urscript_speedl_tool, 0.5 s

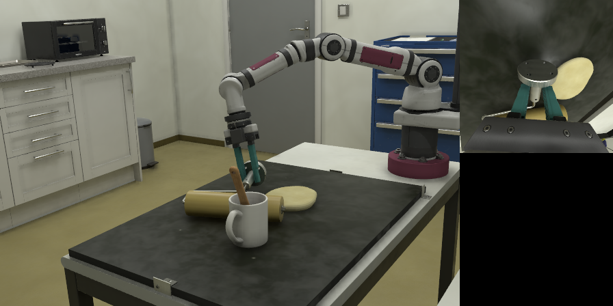R 35 437 1282, 16 96 -23, 93 -23 -30, 23. Camera 479, -1 27 96, 100 4 0

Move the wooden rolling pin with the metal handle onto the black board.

speedl(in_tool([0.002, -0.003, 0.014, 0.00, 0.02, 0.01]), a=5)
rq_move(250)
